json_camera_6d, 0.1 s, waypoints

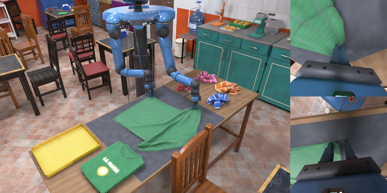R 60 -12 2101, 16 88 44, 71 -42 56, 35. L 437 99 1898, 12 88 46, 16 -48 86, 4. Base. Camera 1981, -3 -83 -56
{"right": {"position": [0.060, -0.012, 2.101], "rotation": [-0.681, -0.225, 0.697, 0.714, -0.418, 0.562], "gripper": 0.035}, "left": {"position": [0.437, 0.099, 1.898], "rotation": [-0.979, 0.029, 0.203, 0.165, -0.479, 0.862], "gripper": 0.004}, "base": [0.000, 0.000, 0.000]}

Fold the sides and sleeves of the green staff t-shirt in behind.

{"right": {"position": [0.060, -0.008, 2.105], "rotation": [-0.678, -0.230, 0.698, 0.715, -0.425, 0.555], "gripper": 0.028}, "left": {"position": [0.437, 0.099, 1.897], "rotation": [-0.976, 0.020, 0.219, 0.183, -0.479, 0.858], "gripper": 0.002}, "base": [0.000, 0.000, 0.000]}
